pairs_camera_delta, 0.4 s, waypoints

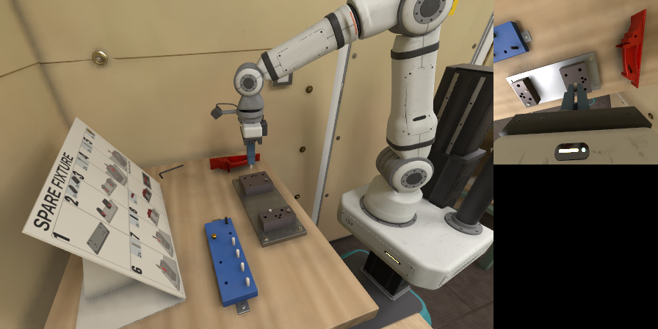R 12 -16 695, 3 85 52, -12 -52 85, 5. Camera 473, -2 -85 -53

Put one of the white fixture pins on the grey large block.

position x=+7 y=+0 z=+30 rotation rx=+0.0 ry=-9.2 rz=-5.5 grip=-5
